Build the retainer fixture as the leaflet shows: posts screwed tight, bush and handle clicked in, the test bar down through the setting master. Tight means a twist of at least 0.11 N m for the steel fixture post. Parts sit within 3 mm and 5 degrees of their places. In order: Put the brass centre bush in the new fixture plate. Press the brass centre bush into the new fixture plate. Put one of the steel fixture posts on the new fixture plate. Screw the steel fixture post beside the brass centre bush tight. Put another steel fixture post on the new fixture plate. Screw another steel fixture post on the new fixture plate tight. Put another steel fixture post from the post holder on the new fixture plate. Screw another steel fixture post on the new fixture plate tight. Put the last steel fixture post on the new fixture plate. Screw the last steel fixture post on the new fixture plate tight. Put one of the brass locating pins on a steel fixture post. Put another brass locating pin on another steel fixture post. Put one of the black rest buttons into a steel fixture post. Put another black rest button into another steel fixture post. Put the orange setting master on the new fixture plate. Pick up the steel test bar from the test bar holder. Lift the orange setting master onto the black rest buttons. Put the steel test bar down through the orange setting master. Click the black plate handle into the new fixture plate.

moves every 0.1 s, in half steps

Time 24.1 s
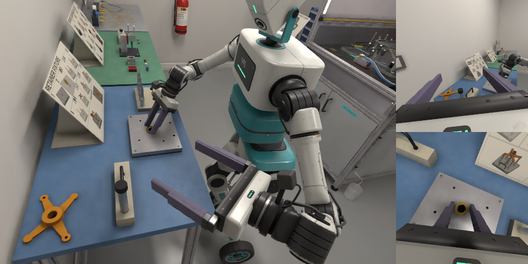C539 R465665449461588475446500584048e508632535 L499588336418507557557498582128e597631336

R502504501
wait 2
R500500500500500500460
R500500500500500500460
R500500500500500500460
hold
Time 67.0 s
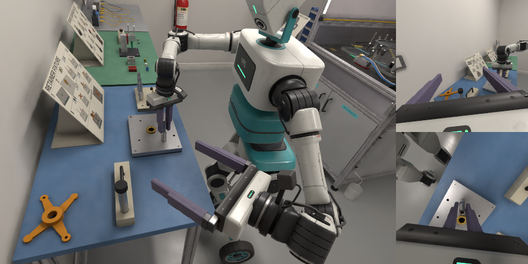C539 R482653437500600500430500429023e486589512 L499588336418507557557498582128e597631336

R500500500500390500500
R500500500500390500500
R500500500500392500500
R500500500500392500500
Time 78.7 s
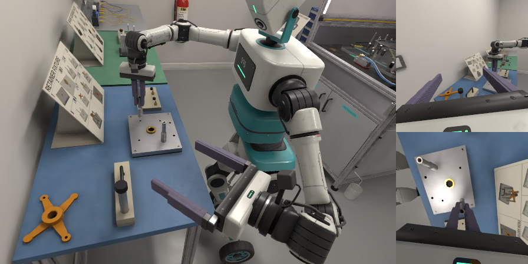C539 R452645464500600500400500502015e488584531 L499588336418507557557498582128e597631336

R510500443500464500500
R511500441499464502500
R510500443499464502500
R508500447500464500500
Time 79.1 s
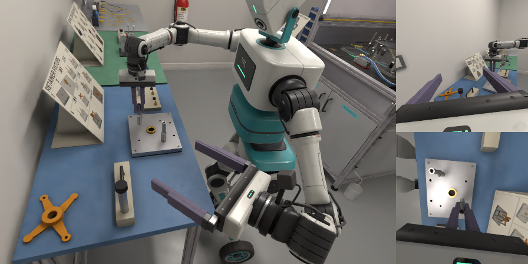C539 R454645451500600500403500474015e486584520 L499588336418507557557498582128e597631336

R508500451500464500500
R509500456500464500500
R507500459500464500500
R507502459500466500500
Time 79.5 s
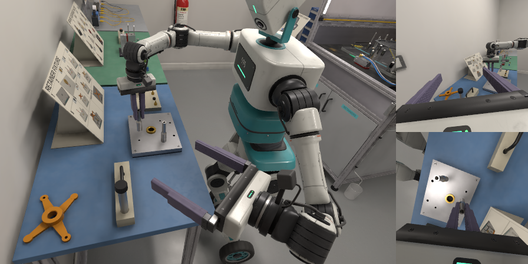C539 R456645442500600500414501449015e486584511 L499588336418507557557498582128e597631336

R507504459499468502500
R508510462499476502500
R506514466500484500500
R504510480
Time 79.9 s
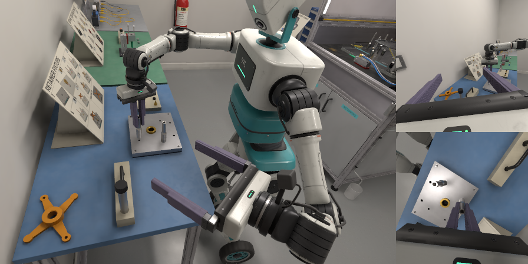C539 R457648434500600501424500435015e487584503 L499588336418507557557498582128e597631336

R501502494498498499500
R500498500
R500498500500500500500
hold
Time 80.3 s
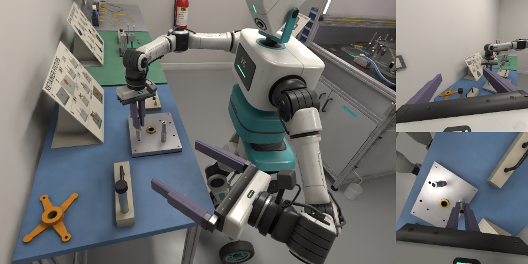C539 R457648434500600500424500435015e487585503 L499588336418507557557498582128e597631336

hold
hold
R499502502
R499508502
R499512502
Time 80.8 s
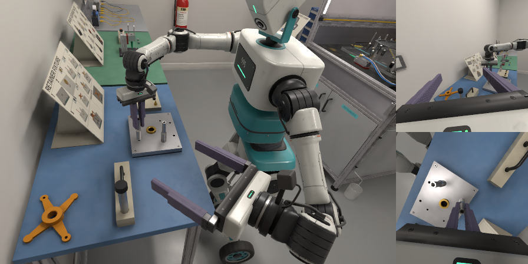C539 R457649434500600500424500435015e487585503 L499588336418507557557498582128e597631336

R500510500
R500506500
hold
hold
R500502500500544500500
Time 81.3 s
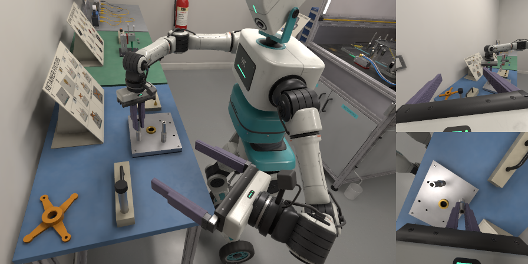C539 R457650434500600500424500435015e487586503 L499588336418507557557498582128e597631336

R500502500500588500500
R500502500500604500500
R500502500500604500500
R502502501500604500500
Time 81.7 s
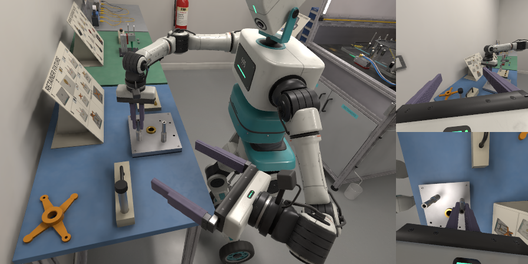C539 R457650434500600500400500501015e487586503 L499588336418507557557498582128e597631336

R502502501500604500500
R503502499500604500500
R503502499500604500500
R503502499500606500500
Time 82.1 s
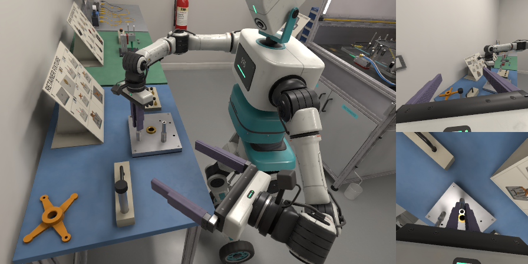C539 R457650434500600500431500572015e487587503 L499588336418507557557498582128e597631336

R503502499500606500500
R503502499500604500500
R503502499500604500500
R503502497500604500500
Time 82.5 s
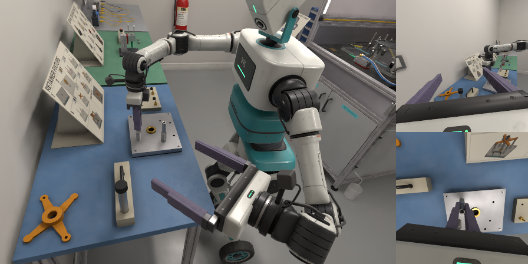C539 R457651434500600500503500600015e487588503 L499588336418507557557498582128e597631336

R503502497500604500500
R503502497500604500500
R503502497500604500500
R503502497500604500500
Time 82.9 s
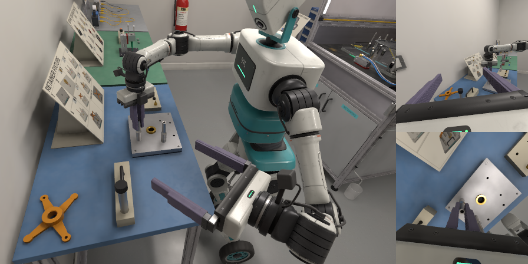C539 R457651434500600500573500568015e487588503 L499588336418507557557498582128e597631336

R503502497500604500500
R503502497500604500500
R502502496500598500500
R502502496500560500500
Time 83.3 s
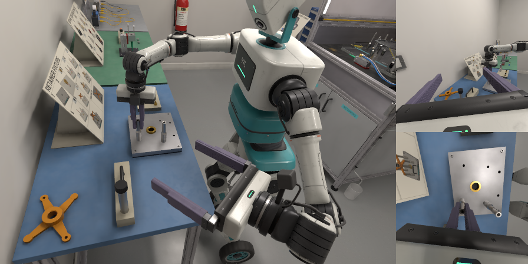C539 R457651434500600500600500498015e487589503 L499588336418507557557498582128e597631336

R502502496500520500500
hold
R502502496500500500500
hold
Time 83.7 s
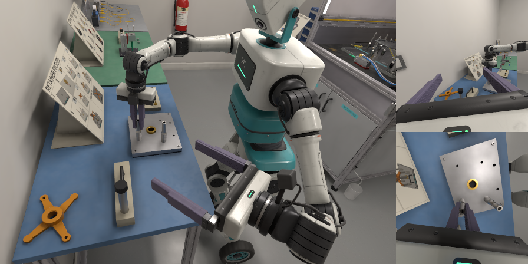C539 R457651434500600500599500488015e487590503 L499588336418507557557498582128e597631336

R500498500
hold
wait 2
R501500498500500500510
R502502496500492500507
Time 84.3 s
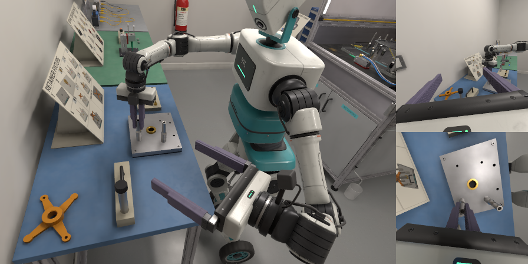C539 R457651434500600500599500488015e487590503 L499588336418507557557498582128e597631336

R502502496500454500500
R502502496500414500500
R500502500500396500500
R500500500500392500500
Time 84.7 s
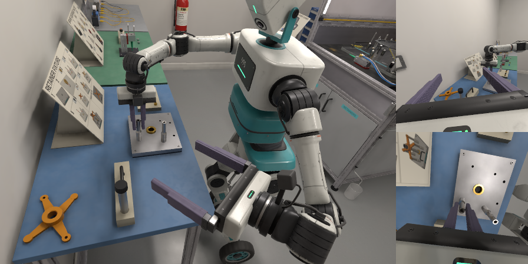C539 R457651434500600500591500541022e487589502 L499588336418507557557498582128e597631336

R500500500500392500500
R500500500500392500500
R500500500500392500500
R497500501500392500500
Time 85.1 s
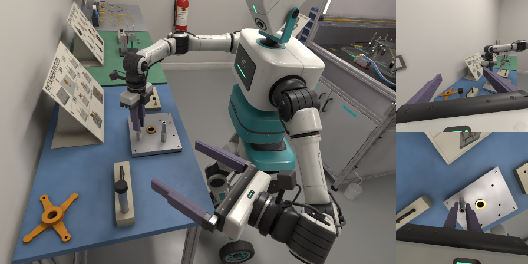C539 R457651434500600500533500594022e487588502 L499588336418507557557498582128e597631336

R498500499500392500500
R500500500500392500500
R500500500500392500500
R500500500498392499500
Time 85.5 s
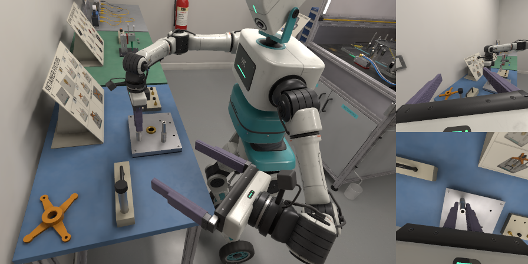C539 R457651434500600500453500588022e487587502 L499588336418507557557498582128e597631336

R500500500498392499500
R500500500500392500500
R500500500500392500500
R500500500500392500500
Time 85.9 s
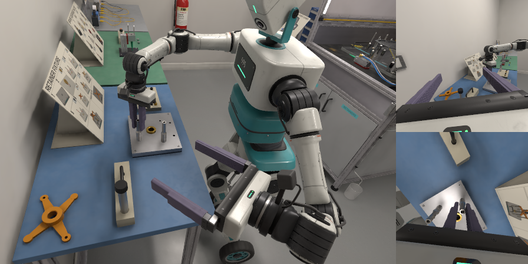C539 R457651434500600500404500526022e487586503 L499588336418507557557498582128e597631336

R500500500500392500500
R500500500500392500500
R500500500500392500500
R500500500500392500500
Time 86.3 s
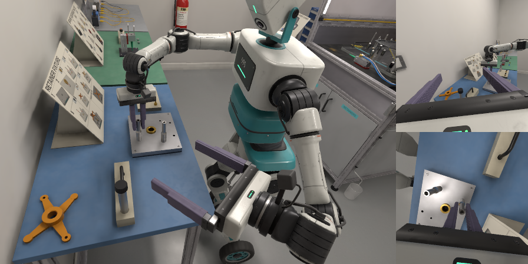C539 R457651434500600500415500448022e487585503 L499588336418507557557498582128e597631336

R500500500500392500500
R500500500500392500500
R500500500500392500500
R500500500500392500500
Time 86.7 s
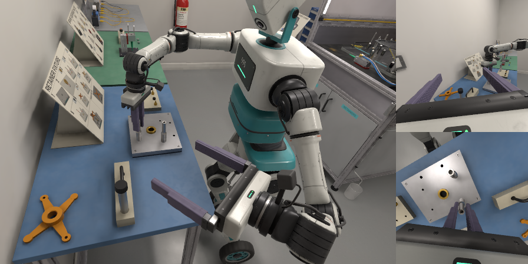C539 R457651434500600500480500402022e487585503 L499588336418507557557498582128e597631336

R500500500500392500500
R500500500500392500500
R500500500500392500500
R500500500500400500500
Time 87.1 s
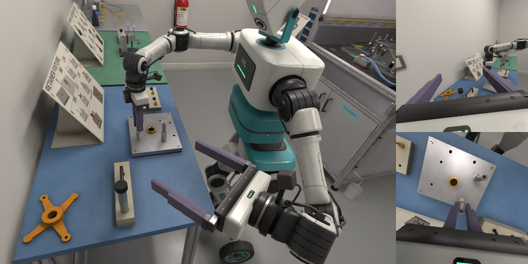C539 R457651434500600500558500419022e487584503 L499588336418507557557498582128e597631336

R500500500502438501500
R500500500502478501500
hold
hold
R500500500500502500478
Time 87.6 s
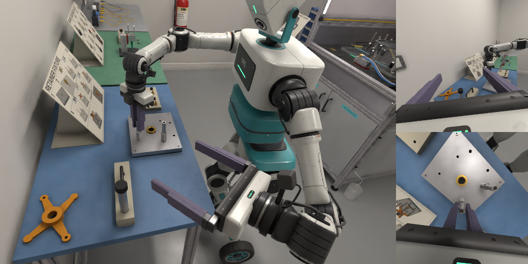C539 R457651434500600500578500438022e487584503 L499588336418507557557498582128e597631336

R500500500500508500500
R500500500500546500500
R500500500500586500500
R500500500500604500500
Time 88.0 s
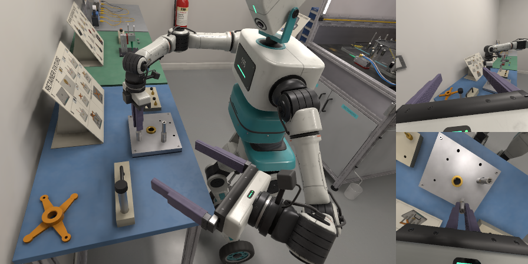C539 R457651434500600500553500415016e487584503 L499588336418507557557498582128e597631336

R503500499498608499500
R503500499500608500500
R503500497500608500500
R503500497500608500500
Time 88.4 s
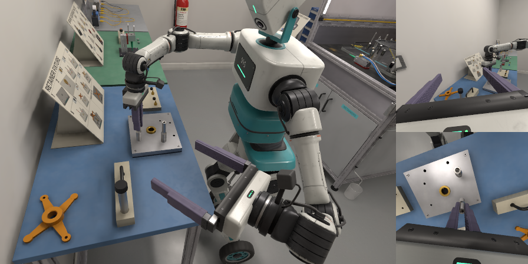C539 R457651434500600500474500403016e487584503 L499588336418507557557498582128e597631336

R503500497500608500500
R503500497500608500500
R503500497500608500500e501512498
R503500497500608500500
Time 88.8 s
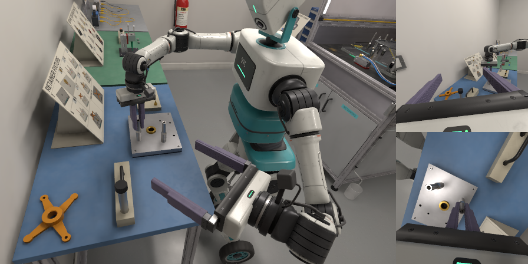C539 R457651434500600500412500453016e487586503 L499588336418507557557498582128e597631337

R502500496500608500500
R502500496500608500500
R502500496500608500500
R502500496500606500500
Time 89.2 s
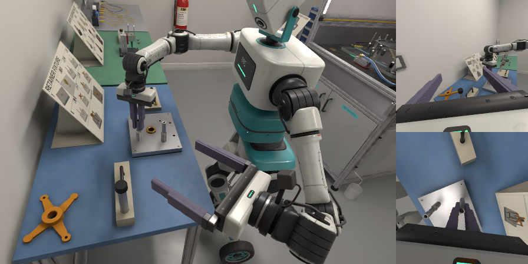C539 R457651434500600500405500532016e487587503 L499588336418507557557498582128e597631337

R502500496500606500500
R502500496500608500500
R502500496500608500500
R501500498500608500500
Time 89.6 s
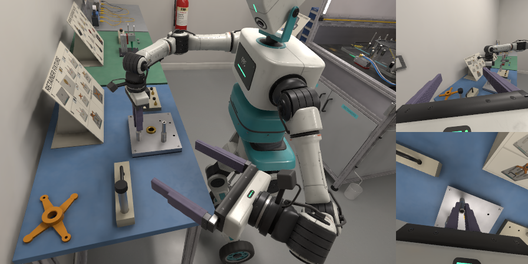C539 R457651434500600500458500591016e487587503 L499588336418507557557498582128e597631337

R501500498500608500500
R501500498500608500500
R501500498500608500500
R501500498500608500500
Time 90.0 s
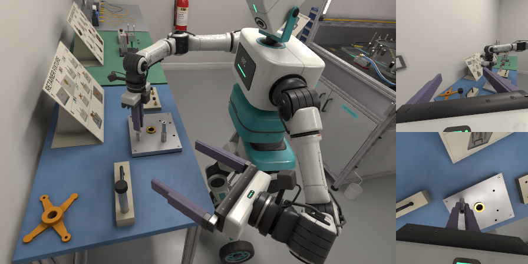C539 R457651434500600500538500593016e487588503 L499588336418507557557498582128e597631337

R501500498500608500500
R501500498500608500500
R501500498500608500500
R501500498500608500500
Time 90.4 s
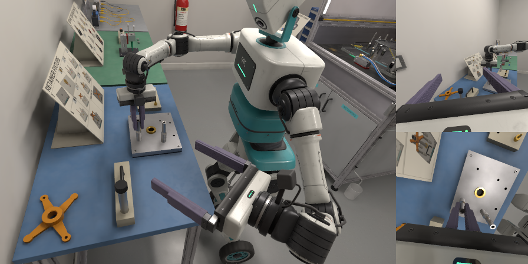C539 R457651434500600500593500536016e487589503 L499588336418507557557498582128e597631337

R501500498500602500500
R503500499500564500500
hold
hold
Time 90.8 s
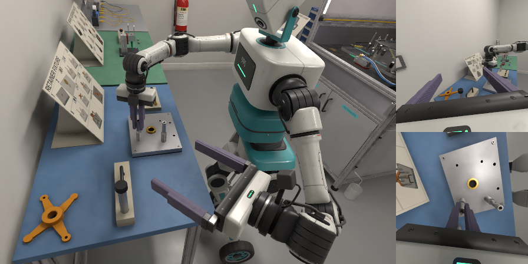C539 R457651434500600500599500487016e487590502 L499588336418507557557498582128e597631337

hold
R500500500500500500500
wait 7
R500500500500500500510
R503500499500492500507
R503500499500454500500
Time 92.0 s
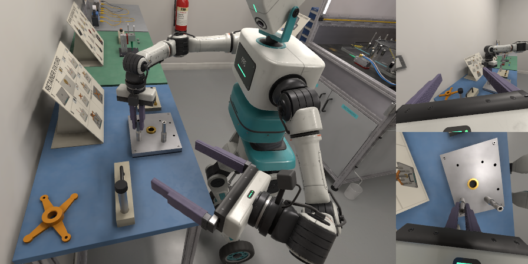C539 R457651434500600500600500494025e487590503 L499588336418507557557498582128e597631337

R503500499500412500500
R500500500500394500500
R497500501500390500500
R497500501500390500500
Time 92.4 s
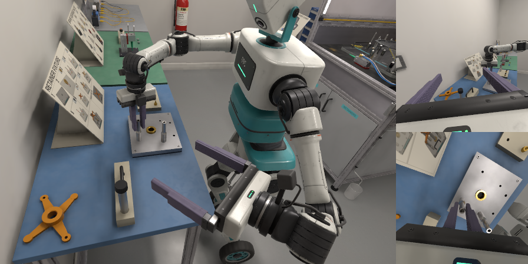C539 R457651434500600500574500567023e487588503 L499588336418507557557498582128e597631337

R500500500500390500500
R500500500500388500500
R500500500500388500500
R500500500500390500500
